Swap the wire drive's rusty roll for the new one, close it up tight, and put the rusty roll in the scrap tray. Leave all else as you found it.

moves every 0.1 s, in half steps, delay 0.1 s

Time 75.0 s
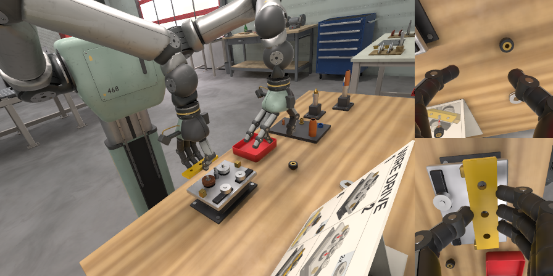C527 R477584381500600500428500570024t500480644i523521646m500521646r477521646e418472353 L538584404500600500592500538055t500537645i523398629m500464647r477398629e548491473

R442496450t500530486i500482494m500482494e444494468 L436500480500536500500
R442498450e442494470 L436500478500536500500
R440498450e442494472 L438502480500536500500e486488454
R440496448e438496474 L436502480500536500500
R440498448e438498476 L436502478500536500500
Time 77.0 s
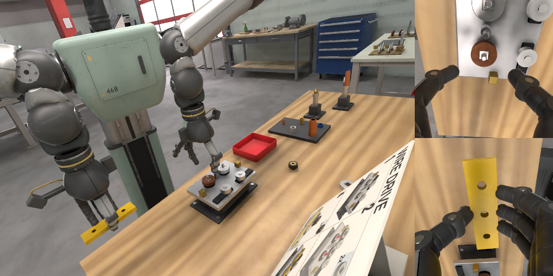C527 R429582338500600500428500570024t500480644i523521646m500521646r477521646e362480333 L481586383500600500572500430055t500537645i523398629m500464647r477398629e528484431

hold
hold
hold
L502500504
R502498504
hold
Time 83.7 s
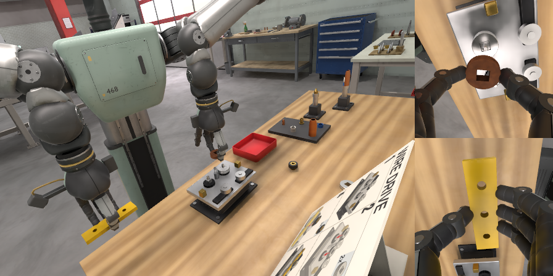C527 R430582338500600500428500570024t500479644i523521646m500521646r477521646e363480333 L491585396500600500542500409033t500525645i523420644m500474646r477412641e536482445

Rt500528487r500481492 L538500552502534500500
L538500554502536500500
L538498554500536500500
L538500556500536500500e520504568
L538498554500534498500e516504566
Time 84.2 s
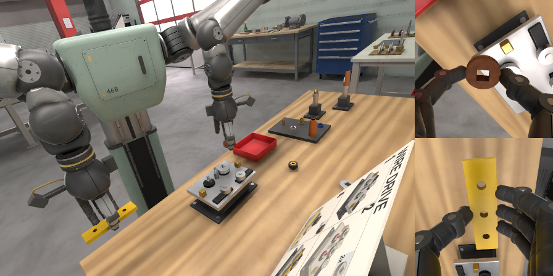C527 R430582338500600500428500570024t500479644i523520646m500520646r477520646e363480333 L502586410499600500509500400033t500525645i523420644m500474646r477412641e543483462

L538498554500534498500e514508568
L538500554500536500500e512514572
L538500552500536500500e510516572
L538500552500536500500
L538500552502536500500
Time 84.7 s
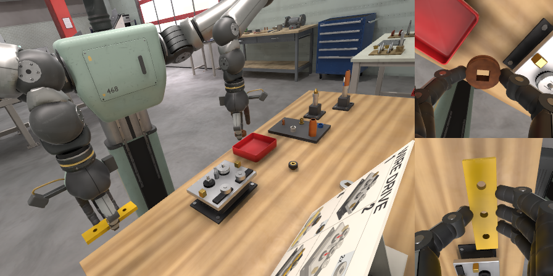C527 R430582338500600500428500570024t500479644i523520646m500520646r477520646e363480333 L512586424500600500476500403033t500525645i523420644m500474646r477412641e547485483

L538500552502534498500
L536502550500534498500
L534510546500534500500
L532520542500532500500
L526534534500528498500
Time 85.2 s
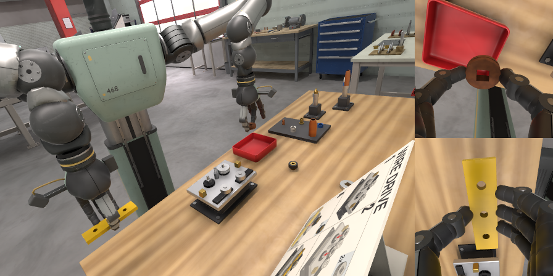C527 R430582338500600500428500570024t500479644i523520646m500520646r477520646e363480333 L523587437499600500446500416033t500525645i523420644m500474646r477412641e547494503

L518546524500524498500
L512552516502520500500
L508550510500514500500
L504540506500510498500e506524500
L500528504500506498500
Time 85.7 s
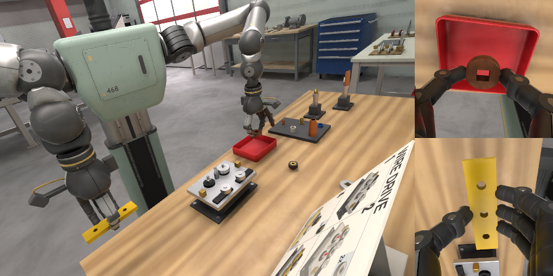C527 R430582338500600500428500570024t500479644i523520646m500520646r477520646e363480333 L528600443499600501430500429033t500525645i523420644m500474646r477412641e547503509

L498514504
hold
L498496500
hold
hold
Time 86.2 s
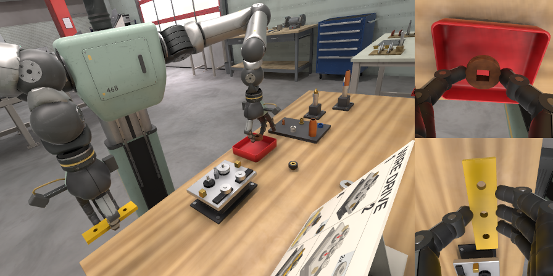C527 R430582338500600500428500570024t500479644i523520646m500520646r477520646e363479333 L529604444500600501428501431033t500525645i523420644m500474646r477412641e548505508

hold
L496498498
hold
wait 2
L498500502
L500506504
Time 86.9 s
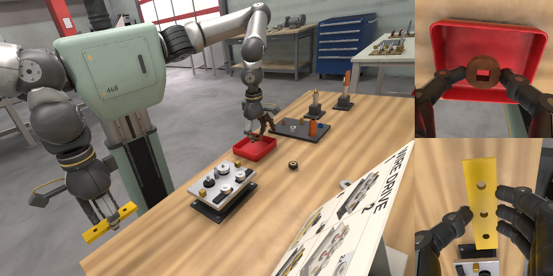C527 R430582338500600500428500570024t500479644i523520646m500520646r477520646e363479333 L528604443500600501428501431033t500525645i523420644m500474646r477412641e548505508

L504512506e500516506
L504516506e500522506
L502524506e502518502
L502528504e504514500
L500532504e504516498
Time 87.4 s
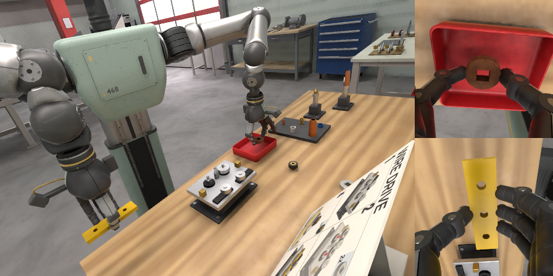C527 R430582338500600500428500570024t500479644i523520646m500520646r477520646e363480333 L529608445500600501428500431033t500525645i523420644m500474646r477412641e548509509

L498532504
L498524500
L498514500
hold
L498500502
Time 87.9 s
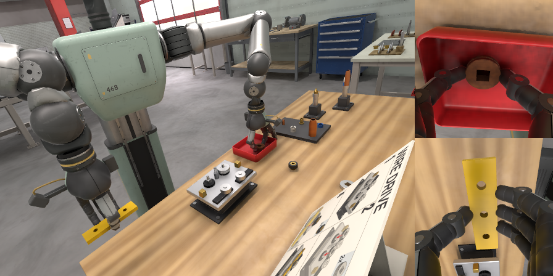C527 R430582338500600500428500570024t500479644i523520646m500520646r477520646e363479333 L530616445500600501428501431033t500525645i523420644m500474646r477412641e548512508

Lt500479492m500535484
hold
Lt500484495m500527490
Lt500494499m500510498
Lt500501500m500500501
L498502502m500499500
L498502502
Lt500500499m500499500
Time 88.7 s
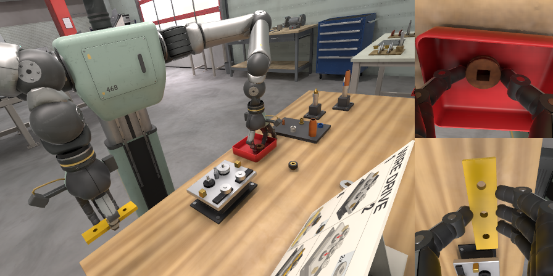C527 R430582338500600500428500570024t500479644i523520646m500520646r477520646e363479333 L530616445500600500428501431037t500527645i523420644m500473647r477412641e548512508

Lt500503500m500497500
Lt500505500m500495500
hold
Lt500504500m500495500
L498498502t500504500
L498490502
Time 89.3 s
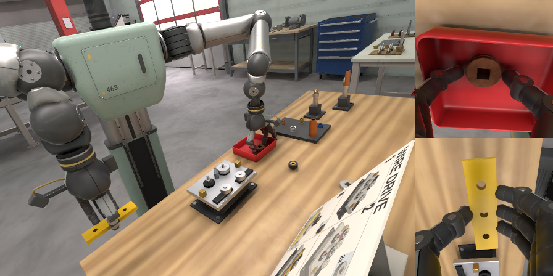C527 R430582338500600500428500570024t500479644i523520646m500520646r477520646e363479333 L530616445500600500428500431043t500530644i523420644m500469646r477412641e548512508

L498478502t500501501m500497501
L498466500t500499501m500498501
L498458500t500499500i500494497m500501500r500496497
L498458502i500487492m500503500r500492494
L498460502i500487492r500492494
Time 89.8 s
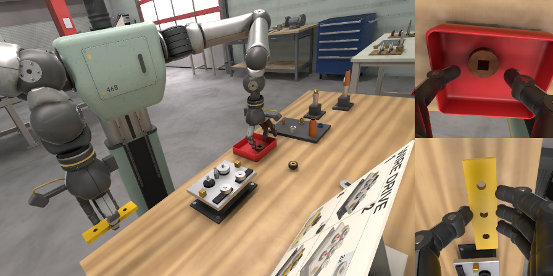C527 R430582338500600500428500570024t500479644i523520646m500520646r477520646e363479333 L530609445500600500428500431048t500532645i523418644m500466647r477411640e548510510

L498466502t500501500i500489492r500491493
L500470502i500490492r500492494
L498482500i500492493r500494495
Li500494495
hold
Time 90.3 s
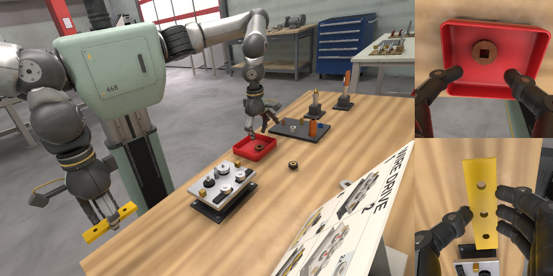C527 R430582338500600500428500570024t500479644i523520646m500520646r477520646e363479333 L530601445500600500428501431046t500532645i523401632m500469647r477399631e547509512

hold
L502496496500498500500t500503500m500497500
L508490488500494500500
L514486480500490500500
L520484472500486500500
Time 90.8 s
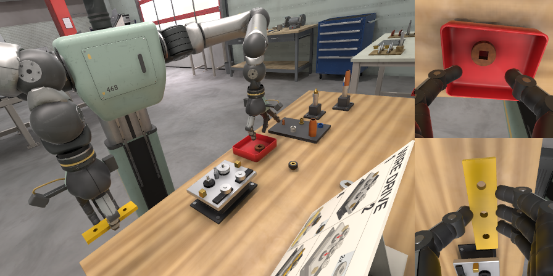C527 R430582338500600500428500570024t500479644i523520646m500520646r477520646e363479333 L531601444500600501429500429049t500534645i523398629m500467647r477399630e547508511

L528484460500480500500
L534484450498476500500r500499499e510478456
L540488444498472500500
L544492440500468500500
L546498438500468500500r500498498
